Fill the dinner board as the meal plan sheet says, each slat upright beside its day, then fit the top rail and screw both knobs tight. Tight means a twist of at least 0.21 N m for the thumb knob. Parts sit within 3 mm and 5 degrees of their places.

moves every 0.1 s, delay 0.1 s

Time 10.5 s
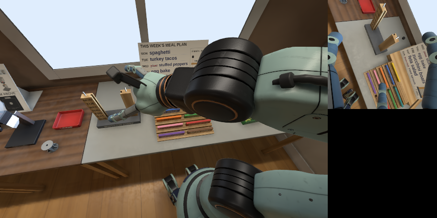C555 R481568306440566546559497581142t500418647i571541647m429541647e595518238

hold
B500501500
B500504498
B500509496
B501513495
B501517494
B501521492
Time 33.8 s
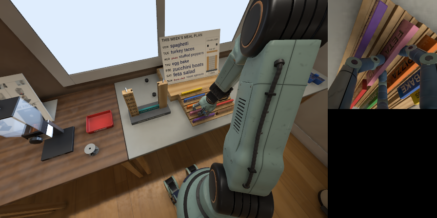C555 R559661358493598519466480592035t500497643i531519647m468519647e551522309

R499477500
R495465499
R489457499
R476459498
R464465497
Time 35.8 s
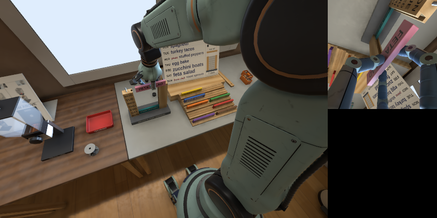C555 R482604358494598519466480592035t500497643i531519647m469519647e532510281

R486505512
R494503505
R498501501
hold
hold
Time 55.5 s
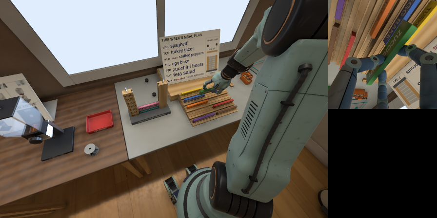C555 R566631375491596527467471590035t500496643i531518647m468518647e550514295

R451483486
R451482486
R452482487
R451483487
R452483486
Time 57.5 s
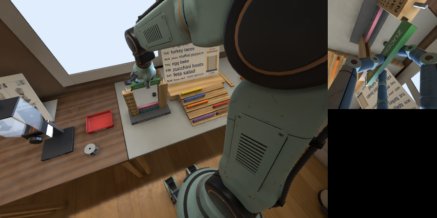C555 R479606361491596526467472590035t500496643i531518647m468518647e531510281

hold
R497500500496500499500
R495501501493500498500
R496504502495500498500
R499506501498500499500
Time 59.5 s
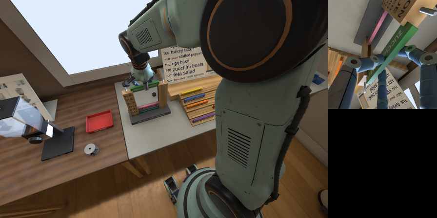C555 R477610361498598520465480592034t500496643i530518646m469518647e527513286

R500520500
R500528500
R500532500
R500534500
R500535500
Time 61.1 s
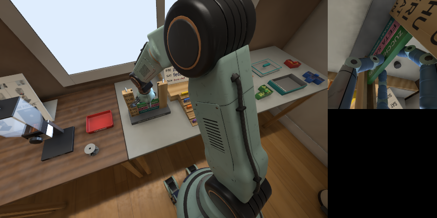C555 R477645361498598521465480592034t500496643i529518646m469518647e517523300

Ri508504500m492504500
Rt500498500i508505500m494504500
R499500500t500501501i508505500m499501500
Rt500502501m501500500
Ri505501500m502499500
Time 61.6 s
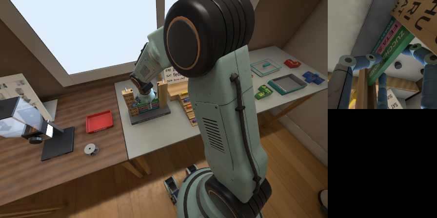C555 R478646361498598520465480592051t500490643i538524646m461523646e516523300

Ri501498500
Ri498495500
Ri495493499
Ri494493499
Ri495495499
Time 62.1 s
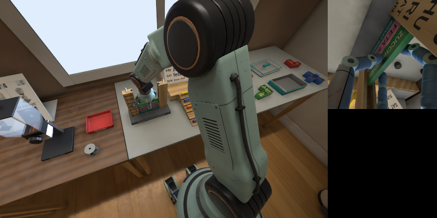C555 R478646361498598520466480592044t500492643i534519646m463522647e517523300

Ri498499499
R500498500501499500500i501503500
R501488499502500503500i505506500
R504479495503500506500i507508501
R510479479503500505500i508506501
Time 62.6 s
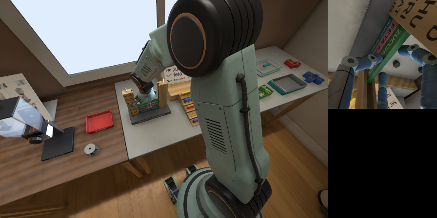C555 R478641360494597523466476591047t500492643i536524646m463522647e520520297

R517485465502500503500t500498501i502500500
R530492472t500497502i499496500
R542499489t500496502
R550504505t500497502
R553506515
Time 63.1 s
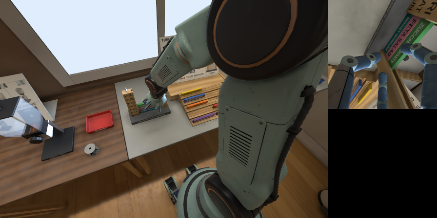C555 R498638352491596525467474591050t500487646i538522647m463522647e531512287

R553506520t500499501
R553506521
R552506520
R552506521
R551506523
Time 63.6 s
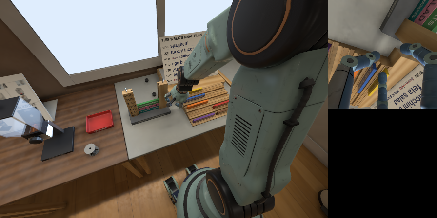C555 R526641363490597524467474591051t500487647i538522647m463522647e538513293

R550506525501500499500
R548506525502500499500
R543505525
R534504520
R522503513501500500500
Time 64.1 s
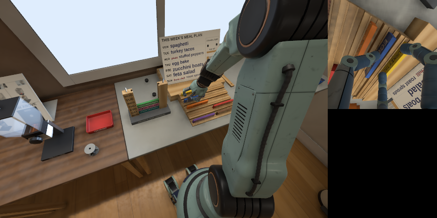C555 R547644375490596526467473590051t500487647i538522647m463522647e545518302

R511502507
hold
R500500500
hold
R500501500
R501507504
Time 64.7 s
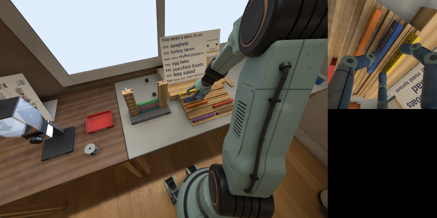C555 R550644377490596527467472590051t500487647i538522647m463522647e547519304

R502513508
R503517508
R503518506
R501517503
R500514501
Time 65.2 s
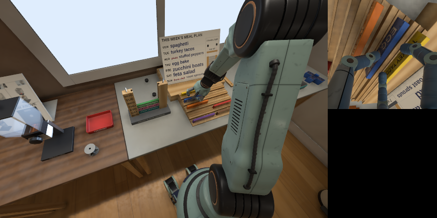C555 R551652380490596526467472590051t500487647i538522647m463522647e548524311

R500507500
R500502500
hold
hold
Rt500514493i493496500m506496500
Rt500515493
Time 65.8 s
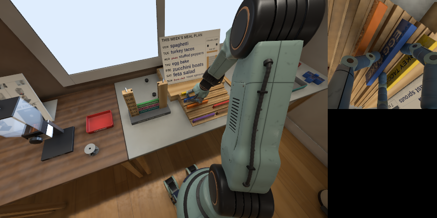C555 R551655380490596526467472590050t500487646i537522647m463522647e548525313

Rt500513493
Rt500512494i495496500m505496500
Rt500512493i494492499m506493499
Ri494490499m506491499
Ri494487498m506488498
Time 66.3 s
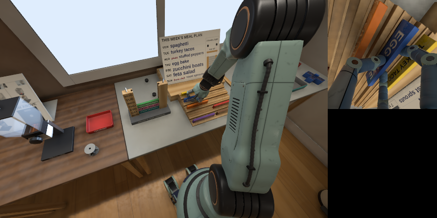C555 R551655380490596526467472590036t500498642i532521647m468521647e548525313

Rm506487497
hold
hold
R500488500
R499475500
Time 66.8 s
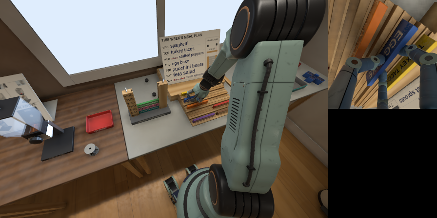C555 R551653380490596527467472590036t500497643i532519647m468519647e548524311

R494463496
R488456492
R476460484
R465468477
R459473474
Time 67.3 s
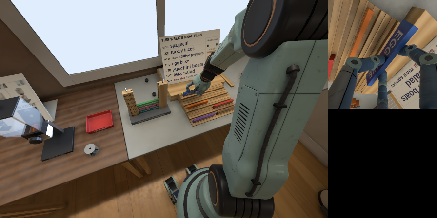C555 R544634375490596527467471590035t500497643i532519647m468519647e543513294

R457475474499500500500
R456476477
R455476480
R453475483
R451475485
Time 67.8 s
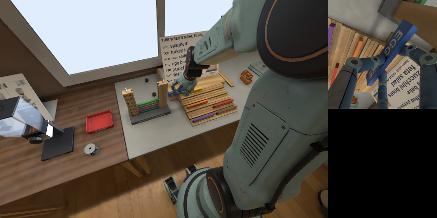C555 R520621362491596527467472590035t500497643i532519647m468519647e540507277

R451475486
R451475487
R451477489
R453480493
R456487504
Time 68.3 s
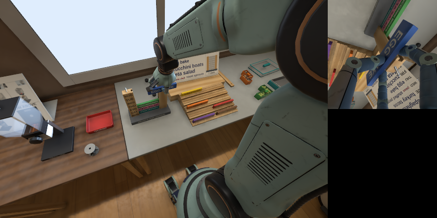C555 R492606355491596527467472590035t500497643i531519647m468519647e538507273

R462495514
R473502517
R483505513
R492504507
hold
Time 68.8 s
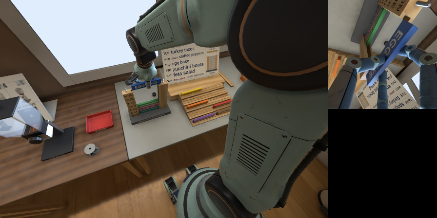C555 R479606361491596526467473590035t500497643i531519647m468519647e531510282

hold
hold
R498500499
R496501498499499500500
R497504498
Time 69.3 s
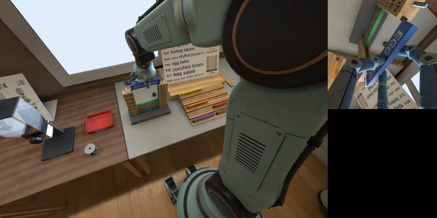C555 R478607361491596526467472590035t500497643i531519647m468519647e531510282

R499506499
R500508500
R500508500
R500505500
hold
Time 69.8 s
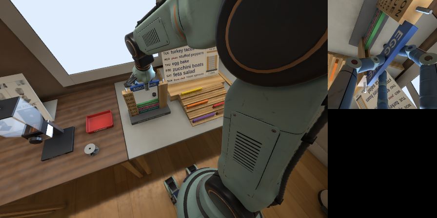C555 R478610361491596525466473590035t500497643i531519647m468519647e530511283

hold
R500509500
R500519500
R500528500
R499533500
